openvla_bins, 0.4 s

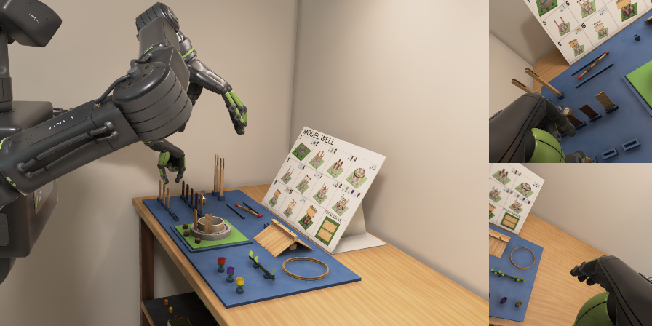R -69 -73 1052, -4 96 26, 99 0 16, 96, tips 15 -12 123, 21 106 124, 4 106 125, -13 107 122, -28 104 102. L -224 50 1606, -4 96 26, -85 11 -52, 11, tips 15 -28 124, 15 -65 125, 6 -43 74, -10 -41 66, -21 -39 60. Base. Camera 601, 4 -96 -26

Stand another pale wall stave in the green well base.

128 128 128 128 128 128 255 128 128 128 128 128 128 128 128 128 128 128 128 128 128 128 116 143 151 127 147 134 28 128 128 128 128 128 128 128 128 128 128 128 128 128 128 128 128 128 128
